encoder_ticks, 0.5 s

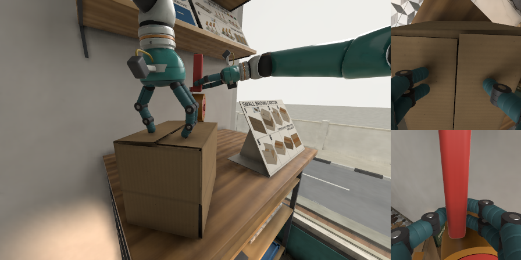R joints 81 46 -47 45 140 -55 20, 718 -142 329, 43 87 -23, 89 -45 -2, 15, tips 0 -16 145, 12 16 146, -12 16 146. L joints 140 25 -130 85 -36 48 115, 490 -21 217, 12 -7 -99, 46 89 0, 67, tips 0 43 145, 12 -42 146, -12 -41 147. Torso joints 478. Base. Head -12 14. Camera 199 -19 283, 95 -20 -24, -21 -98 0
2964,2577,1509,2561,3640,1417,2273,15,0,-16,145,12,16,146,-12,16,146,3639,2335,570,3018,1643,2593,3360,67,0,43,145,12,-42,146,-12,-41,147,478,0,0,2048,1912,2208

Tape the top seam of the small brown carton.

2993,2542,1506,2465,3656,1359,2319,1,0,9,133,12,-5,137,-12,-8,135,3636,2332,567,3020,1641,2587,3363,71,0,44,146,12,-45,148,-12,-41,147,478,0,0,2048,1912,2209
